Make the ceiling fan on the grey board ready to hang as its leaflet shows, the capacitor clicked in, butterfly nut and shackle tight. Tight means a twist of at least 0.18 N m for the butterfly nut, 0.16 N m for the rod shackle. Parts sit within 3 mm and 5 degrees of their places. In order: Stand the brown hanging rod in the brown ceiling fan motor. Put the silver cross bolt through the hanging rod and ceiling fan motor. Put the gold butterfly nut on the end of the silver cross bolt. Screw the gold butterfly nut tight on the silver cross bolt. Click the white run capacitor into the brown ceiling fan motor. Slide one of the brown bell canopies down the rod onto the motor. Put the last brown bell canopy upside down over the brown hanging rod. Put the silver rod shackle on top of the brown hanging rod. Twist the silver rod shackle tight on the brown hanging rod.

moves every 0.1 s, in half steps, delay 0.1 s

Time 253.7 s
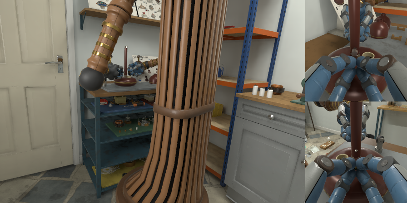C514 R453543653455518413442569544007t500486679i513500678m499513679r487500678e567493661 L437543619541516590569430480006t500513679i512500679m500487679r488500680e434535454

hold
hold
hold
L499498496
R498498494i496503498m502495498 L496498495
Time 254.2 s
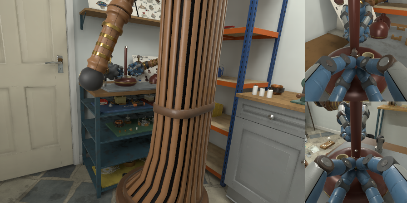C514 R453543653455518412442569544007t500486679i513500678m499513679r487500678e566492661 L438543619541516590569430480006t500513679i512500679m500487679r488500680e434535454

hold
L499500496
hold
hold
L505498509500498500500
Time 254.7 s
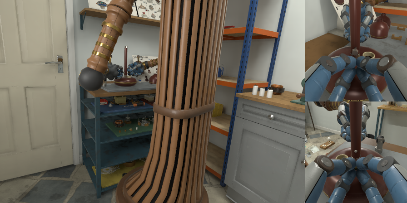C514 R453543653455518412442569544007t500486679i513500679m499513679r487500678e566493661 L437543619541516590569430480006t500513679i512500679m500487679r488500680e433535454

L509498520
L512498523
L510498522
L506498517
L504498511
